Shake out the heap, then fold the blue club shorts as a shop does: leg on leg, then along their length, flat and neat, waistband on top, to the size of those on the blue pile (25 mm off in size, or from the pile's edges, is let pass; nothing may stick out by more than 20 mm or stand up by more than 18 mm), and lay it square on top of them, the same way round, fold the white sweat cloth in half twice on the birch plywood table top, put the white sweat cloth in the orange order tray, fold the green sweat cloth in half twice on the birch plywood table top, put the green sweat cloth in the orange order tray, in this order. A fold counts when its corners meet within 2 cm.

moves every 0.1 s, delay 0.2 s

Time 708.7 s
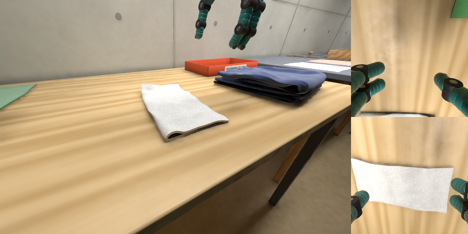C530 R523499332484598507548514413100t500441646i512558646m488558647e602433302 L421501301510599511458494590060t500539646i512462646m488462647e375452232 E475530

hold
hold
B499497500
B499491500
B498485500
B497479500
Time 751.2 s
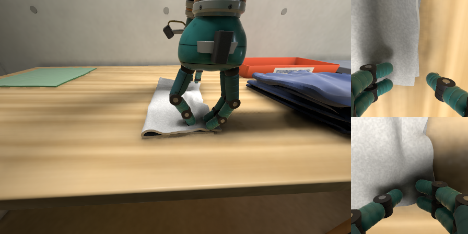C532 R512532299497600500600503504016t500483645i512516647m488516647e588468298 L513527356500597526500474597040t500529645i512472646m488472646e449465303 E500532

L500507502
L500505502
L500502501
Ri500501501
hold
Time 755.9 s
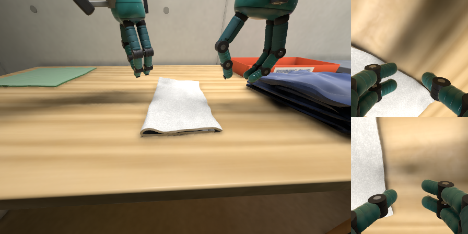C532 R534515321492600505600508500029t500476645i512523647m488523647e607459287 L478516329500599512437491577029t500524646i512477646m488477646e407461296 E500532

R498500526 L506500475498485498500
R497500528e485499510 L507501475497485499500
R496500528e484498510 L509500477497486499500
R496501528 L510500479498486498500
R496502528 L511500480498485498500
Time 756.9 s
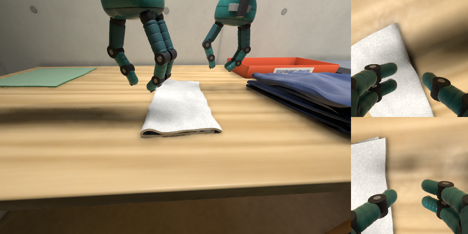C532 R531517348491600505600509500029t500476645i512523647m488523647e591461297 L487516307500600506406498535030t500524646i512477646m488477646e414461298 E500532

R481507518 L543505490500485503500
R479510515 L546508491500485503500
R481512511 L543510493500486503500
R485514506 L535512496500490502500e540503501
R491515502 L525514498500494501500
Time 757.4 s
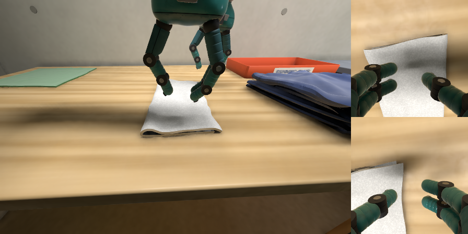C532 R522521358491600505600509500029t500476645i512523647m488523647e577463301 L508520301494600505401493509030t500524646i512477646m488477646e439464303 E500532

R495513500 L516515500500497500500
R497511500 L510515500
L504508501
R500502500
L500500500
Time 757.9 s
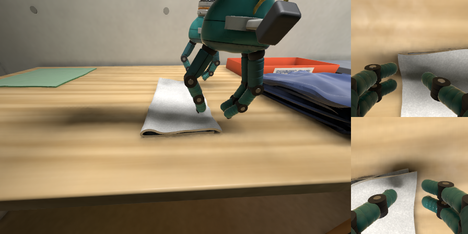C532 R518528359491599505600509500029t500476645i512523647m488523647e575467301 L518527301491600504400491500030t500524646i512477646m488477646e449467303 E500532

hold
R500501500
R499503499 L499503501
R497505498 L499506502500499500500
R496506498 L499507502
R497506498500499500500 L500507502
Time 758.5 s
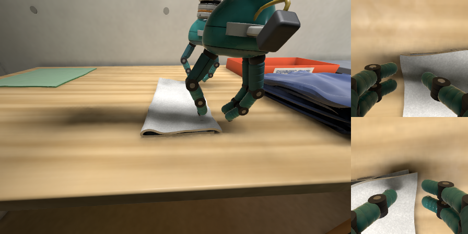C532 R518529358491599505600509500029t500476645i512523647m488523647e574467301 L518529301492600504400492500030t500524646i512477646m488477646e448468303 E500532

L500505501
R499501499
hold
hold
hold
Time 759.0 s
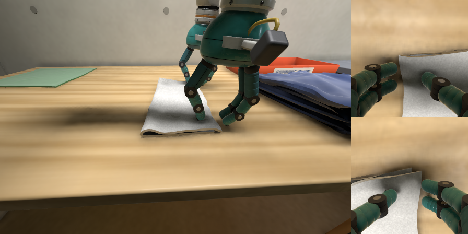C532 R517530358491599505600509501029t500476645i512523647m488523647e574468301 L518531302492600504400492500030t500524646i512477646m488477646e448469303 E500532

R500501501 L500501500
R500503501 L500502500
R500504500 L500504500
R500504500 L499504501
R500504500 L499504500
R500504500 L500503500
R500504500 L500504500
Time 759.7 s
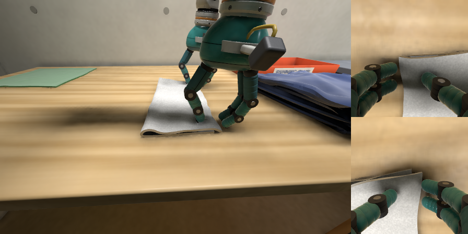C532 R517532358491599505600509501029t500476645i512523647m488523647e574469301 L518532302492600504400492500030t500524646i512477646m488477646e448470302 E500532

R500505500 L500504500t500501500
R501505500 L500504500
R500500500 L500500500
Rm500501500
hold
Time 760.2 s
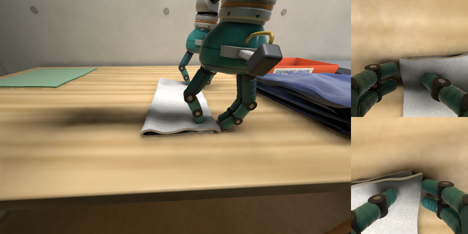C532 R517533358491599505600509501029t500476645i512523647m488522646e574469302 L518533302492600504400492500030t500524645i512478646m488477646e448471303 E500532

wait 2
Rt500499501
hold
R500501500 L500502500
R500502500
Rt500499500
R500502500
L499502500
hold
R500502500 Li500500501
hold
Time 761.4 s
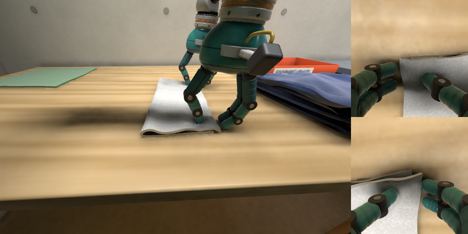C532 R517533358491599505600509501030t500476646i512523647m488523646e574469301 L518533302492600504400492500030t500524645i512477647m488477646e448471302 E500532

hold
Rt500505500i500495500m500496500 Lt500496500i500505500m500504500
R500503500
Rt500505500i500495500m500496500 Lt500495500i500505500m500504500
Rt500505500i500495500m500496500 Lt500495500i500505500m500504500
Rt500506500i500495500m500496500 Li500505500m500504500
Ri500495500m500496501 Lt500495500i500505500m500504500
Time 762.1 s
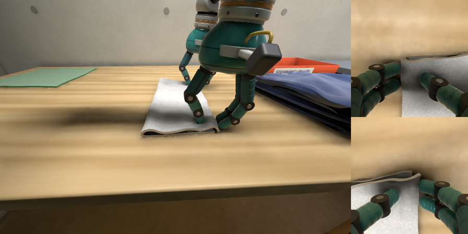C532 R516533358491599505600509501021t500480646i512517647m488519646e574470301 L518533302492600504400492500021t500520645i512482647m488481646e448471303 E500532

Rt500501500i500495500m500496501 Lt500495500i500505500m500504500
Ri500494500m500495500 Lt500495500i500505500m500504500
R502503501i500494499m500494499 Lt500499500i500505500m500504500
Ri500494499m500494499 Lt500501500i500506500m500504500
Ri500494500m500494500 L501502500i500506500m500504501
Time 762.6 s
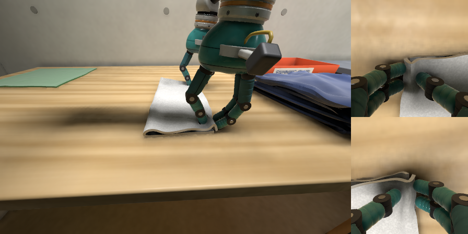C532 R517533358491599505600509501014t500481646i512511647m488513647e574469302 L517533302491600504400491500011t500516646i512489647m488487646e448470303 E500532

Ri500494500m500495500 Li500506499m500504500
Ri500494500m500495500 Li500507499m500505500
R500502500t500501499i500493499m500494499 Li500507499m500506500
Ri500493499m500494499 Lm500506500
Rm500494500 Lm500506500
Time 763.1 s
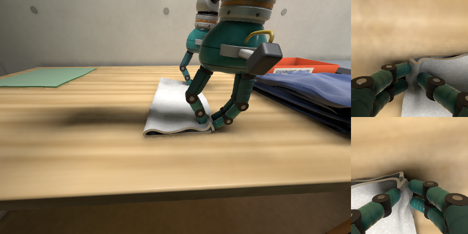C532 R517533358491599505600509501009t500480646i512506648m488506647e574469302 L518533302491600504400491500007t500518646i512495647m488493647e448470303 E500532

Rt500512496i500491495m500493496 Lt500495499i500505498m500504498
Rt500524490i500482490m500484491 Lt500483493i500514493m500513493
Rt500532483i500476485m500478486 Lt500472486i500522487m500520488
R501502501 Lt500470483i500525485m500522487
Li500523486
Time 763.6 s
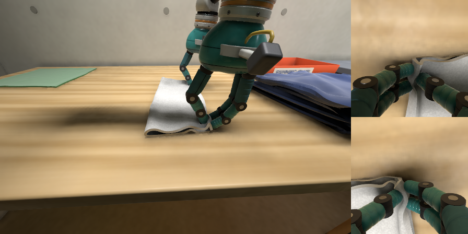C532 R516533358491599505600509501000t500485644i512501646m488502645e574469301 L518533302491600504400491500000t500514644i512499646m488498646e448470303 E500532

R501500500t500528485 L500500500
R500497500500501499500 L500497500
R499493501 L499493500
R498490501 L498490501
R497489500 L497489501500500501500
R496489500500500501500 L496489500
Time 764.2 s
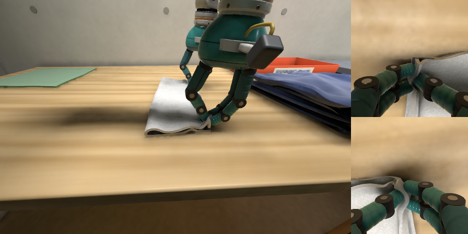C532 R516530358492600505600508500000t500485644i512501646m488502645e573468302 L517530302492600504400492500000t500514644i512500646m488499645e447469303 E500532

R495490500 L495489500
R494490500500500501500 L493490500500500501500
R493492500 L494492500
R494494500 L496494499
R497496500 L497496500
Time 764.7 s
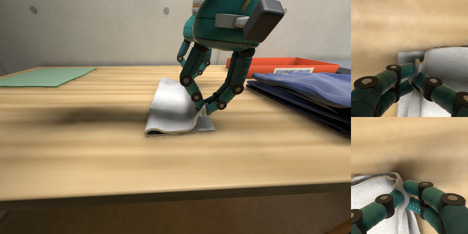C532 R513525358491599505600509500000t500485644i512501646m488502645e572465302 L514525302490599504400490500000t500514644i512500646m488499645e445466303 E500532

hold
L500500500
hold
hold
R501504500 L501502500
R503508500 L502505500
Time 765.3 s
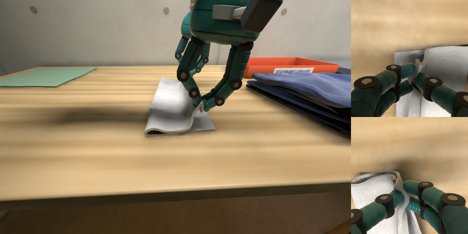C532 R513524358491599505600509500000t500485644i512501646m488502645e571465302 L513524302490599504401490500000t500514644i512500646m488499645e445465303 E500532

R505510500 L503508500
R505510500 L504508500
R505510500 L504507499499500499500
R505510500 L503507499
R503507500500500499500 L502505500
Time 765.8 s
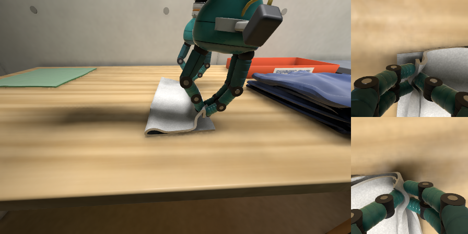C532 R515529358491599505600510500000t500485644i512501646m488502645e573467302 L515527302491600503400491499000t500514644i512500646m488499645e446467303 E500532

L501502500
hold
hold
Rt500497501i500505499m500507500
Rt500496501i500511500m500511501
Ri500511500
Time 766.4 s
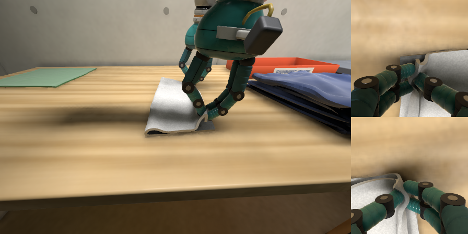C532 R516530358491599505600509500000t500485644i512501646m488502645e573468302 L516528302491600503400491500000t500514644i512500646m488499645e446468303 E500532

Ri500508501
hold
hold
hold
hold
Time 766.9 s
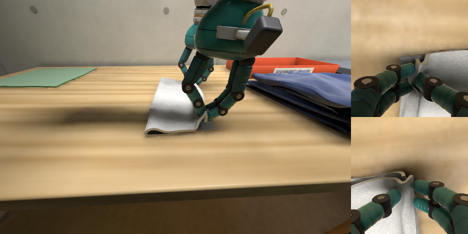C532 R516530358491599505600509500014t500481645i512513646m488512646e573468302 L516528302491600503400491500000t500514644i512500646m488499645e446468303 E500532

hold
R500500498
R500501497
R501501496
R501501494
R500501493
R500501493
R500501493
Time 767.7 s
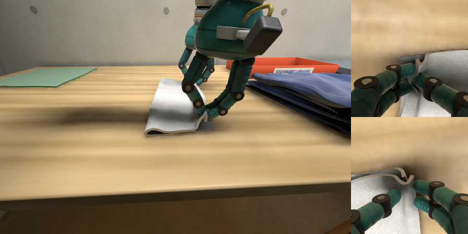C532 R516531355491599505600509500014t500481645i512513646m488512646e576468301 L516528302491600503400491500000t500514644i512500646m488499645e446468303 E500532

R500500502
hold
hold
hold
hold
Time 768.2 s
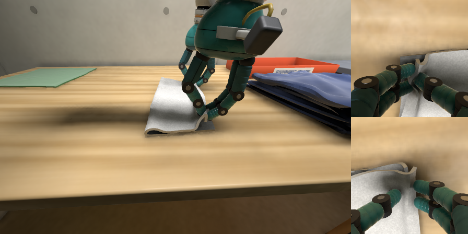C532 R516531355491599505600509500014t500481645i512513646m488512646e576468301 L515528302491600503400491500000t500514644i512500646m488499645e446468303 E500532

R500501497
R500501494
R500501493
R500501494
R500501497500499500500
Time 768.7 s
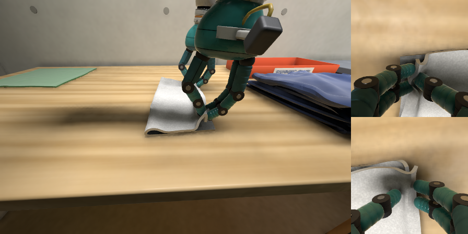C532 R516531352491599505600509500014t500481645i512513646m488512646e577468301 L516528302491600503400491500000t500514644i512500646m488499645e446468303 E500532

R501501499
R501500500500500500500
R500500500
hold
Rt500504500i500495500m500495500
hold
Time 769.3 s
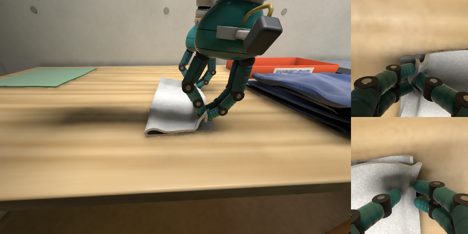C532 R516531352491599505600509501014t500481645i512513646m488512646e578469301 L516528302491600503400491500000t500514644i512500646m488499645e446468303 E500532

Rt500504500i500495500m500495500
Rt500504500i500495500m500495500
Rt500504500i500495500m500495500
Rt500504500i500495500m500495500
Rt500504500i500494500m500494500
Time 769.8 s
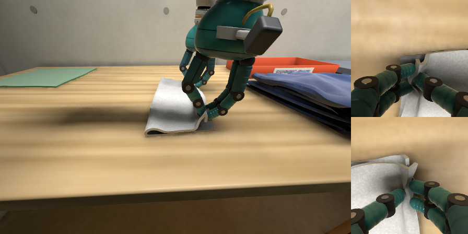C532 R516531352491599505600509501001t500487645i512506647m488505647e578469301 L516528302491600503400491500000t500514644i512500646m488499645e446468303 E500532

Rt500505500
Rt500506500
Rt500514494i500488494m500489494
Rt500525486i500479488m500479488
Rt500533478i500472483m500472483
Rt500532479m500473484
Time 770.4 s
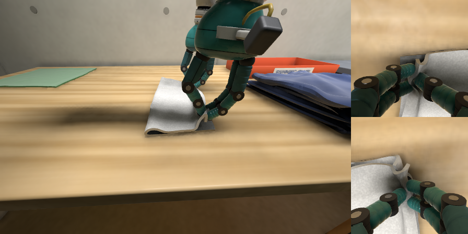C532 R516531352491599505600509501000t500489646i512503648m488503647e578469301 L516528302491600503400491500000t500514644i512500646m488499645e446468303 E500532

hold
Rt500531480
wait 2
R500498500 L500498500
R499495500 L499496500
R498491500 L498494501
R497489499 L498493500
R496489500 L498493500
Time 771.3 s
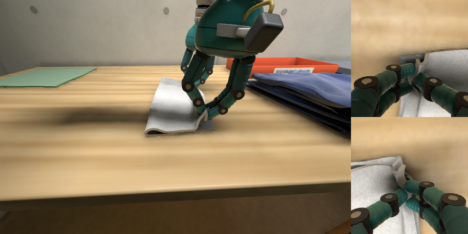C532 R516530352491599505600509501000t500490646i512502647m488502647e578468301 L515527302491600503400491500000t500514644i512500646m488499645e446467303 E500532

R495489500500500501500 L497493500
R493489500 L495493500
R493490500500500501500 L495493500500501501500
R494492500 L495495500
R496494500 L497496500
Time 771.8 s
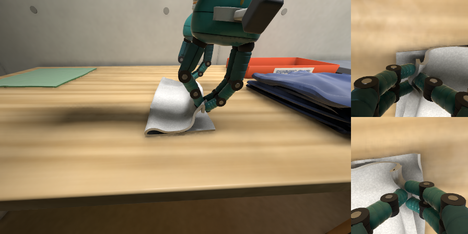C532 R513524352490599505600510501000t500490646i512502647m488502647e576465301 L513523302491600503400491500000t500513644i512500646m488499645e444465303 E500532

R497497500 L498498500
hold
hold
hold
R497495500500500501500 L498495499500500501500
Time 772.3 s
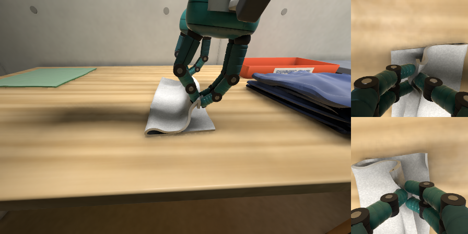C532 R511522352490599505599510501000t500490646i512502647m488502647e575464301 L512522302490599503401490500000t500513644i512500646m488499645e443465303 E500532

R493490500 L494489499
R489485499500500502500 L489483499500499502500
R485483499500500502500 L485481499500499503500
R482481500500500503500 L483481499500500503500e489479500
R479482499500500503500 L481482500500500503500e486474499
R478485499500500503500 L478485500500500503500e484479498
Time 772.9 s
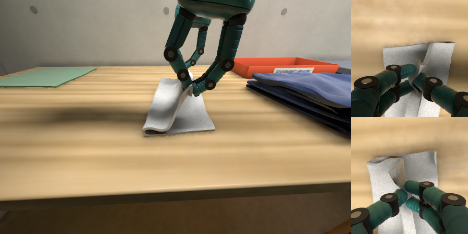C532 R506515352487599506599513501000t500490646i512502647m488502647e571461302 L507514301487599503401487500000t500513644i512500646m488499645e439458303 E500532

R476487500500500503500 L476488500500500503500e482479496
R474491500500500503500 L474491500500500503500e480479495
R472491501500500503500 L473492500500500503500e479485495
R472497500500500503500m500475485 L472497499500499504500e479494496
R472498500500500503500 L472499500500499504500e478495495
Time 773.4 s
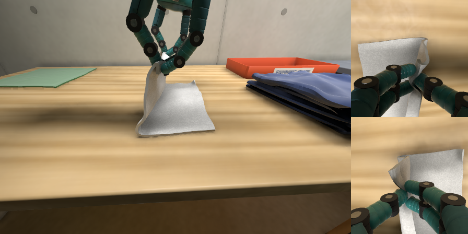C532 R493508351481598505598519501000t500490646i512502647m488502647e561459303 L494507301482598504402482499000t500514644i512500646m488499645e429448301 E500532

R473502500500500503500 L472503500500500503500e479500495
R472505500500500503500 L473506500500500503500e478503495
R474511500500500503500 L473510500499500503500e481505495
R474510501501500503500 L474510501500500503500
R477515500500500503500 L476514500500500503500
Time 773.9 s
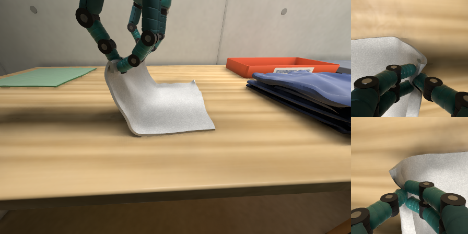C532 R477509351476597505597524501000t500490646i512502647m488502647e549459303 L479508301476597504403476498000t500514644i512500646m488499645e417447298 E500532

R477516501 L478516500500500503500
R479520501500500502500 L479520500500500503500
R480521500501500503500 L480521500500500502500
R484520500 L484519500500500502500
R487517500500500502500 L488517500500500502500
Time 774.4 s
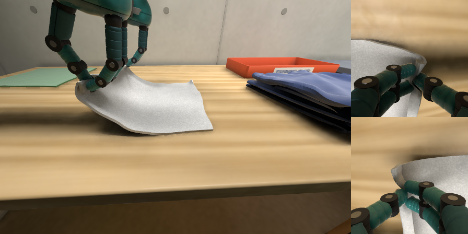C532 R464519352471596505596529501000t500490646i512502647m488502647e537465300 L465518301471596504404471498000t500514644i512500646m488499645e408452296 E500532

R491513500 L491513501
R494510500500500501500 L494510500500500501500
R497506500 L497505500
hold
hold
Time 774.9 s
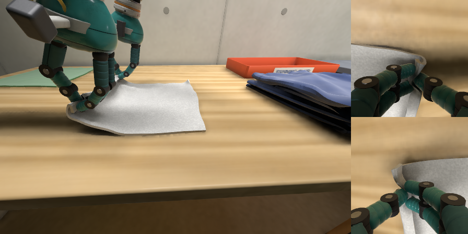C532 R459525352469595505595531501000t500490646i512502647m488502647e532468298 L460525301469595503405469498000t500514644i512500646m488500645e405455295 E500532

hold
R500505500 L501505499
R501509500501500499500 L501510499500501499500
R503509499501499498500 L502511499500501498500
R505505500500499498500 L503507499500500497500
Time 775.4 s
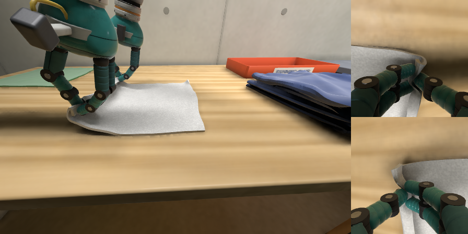C532 R459528352470595505595530501000t500490646i512502647m488502647e532469298 L461528301470595504405470499000t500514644i512500646m488500645e406457295 E500532

R511499500500500498500 L510501499500500497500
R517494500500501497500 L516495500500500497500
R520491500500500497500 L520492500500500497500
R519491500500500497500 L519491500500500497500e513494505
R518492500500500496500 L518491500500501497500
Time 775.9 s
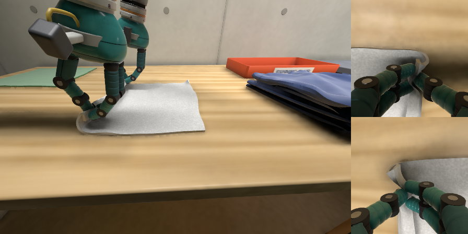C532 R467526352474597506597526502000t500490646i512502647m488502647e539468300 L468526301475597504403475499000t500514644i512500646m488500645e408458296 E500532

R518492500500500496500 L518491500500501496500
R518493500499500497500 L517493500499500496500
R518493500499500497500 L517494500499500496500
R517496500500500496500 L518496500500500497500
R518498501500501496500 L519498500501500497500
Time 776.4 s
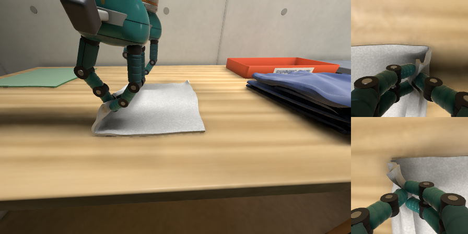C532 R477522352481598505598519501000t500490646i512502647m488502647e546465302 L478523301481598503402481500000t500513644i512500646m488499645e414456298 E500532

R518500500500501497500 L519499500500500497500
R519500500500500498500 L518500500500500497500
R519501500500500497500 L519500500500500497500
R519501499 L519500500500501497500
R517501499500500498500 L517501500500501497500
